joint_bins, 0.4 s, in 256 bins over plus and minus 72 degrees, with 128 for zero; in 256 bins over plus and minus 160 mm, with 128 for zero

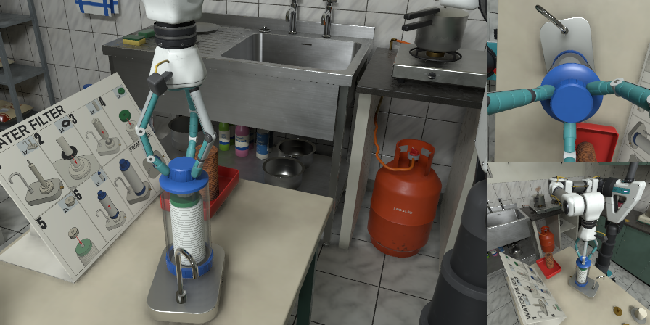R joints 95 11 -93 80 -85 89 -86, 507 95 245, 0 1 -100, 90 -43 0, 40, tips 0 -24 199, 26 14 199, -22 14 198. Torso joints 484. Camera 229 685 618, 25 -83 -49, -96 -29 0

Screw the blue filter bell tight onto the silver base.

129 128 127 128 128 127 182 37 128 128 128 128 128 128 128 128 128 128
